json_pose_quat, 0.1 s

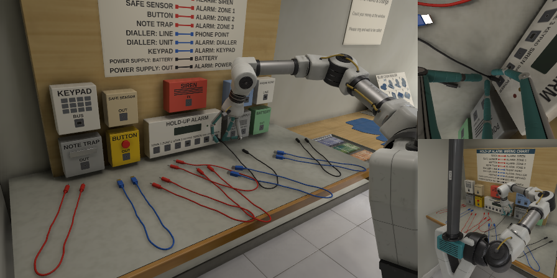R 713 -45 47, 34 -5 -94, 93 -13 34, 23, tips 0 -19 167, 15 9 199, -15 8 200. Base. Camera -26 717 495, 67 -63 -39, -67 -74 5
{"arm": {"position": [0.713, -0.045, 0.047], "rotation": [0.132, 0.743, 0.646, 0.114], "gripper": 0.023, "thumb": [0.000, -0.019, 0.167], "index": [0.015, 0.009, 0.199], "middle": [-0.015, 0.008, 0.200]}, "base": [0.000, 0.000, 0.000]}

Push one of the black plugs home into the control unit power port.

{"arm": {"position": [0.713, -0.046, 0.047], "gripper": 0.009, "index": [0.006, 0.003, 0.197], "middle": [-0.005, 0.002, 0.197]}}
